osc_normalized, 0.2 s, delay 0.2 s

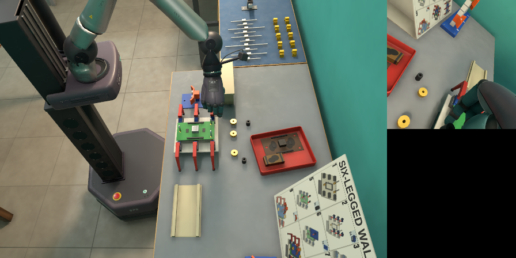R 507 -261 130, 1 0 -100, -16 -99 0, 3, tips 15 33 124, 16 57 125, 7 45 63, -10 43 56, -22 42 51. Base. Camera 426 -919 972, -2 58 -81, 98 -13 -12

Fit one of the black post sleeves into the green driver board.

[-0.279, -0.024, 0.028, 0.000, 0.000, 0.000, 1.00, 0.000, 0.000, 0.000, 0.000, 0.000, 0.000, 0.000, 0.000, 0.000, 0.000, 0.000, 0.000, 0.000, 0.000, 0.000, 0.000, 0.000, 0.000]
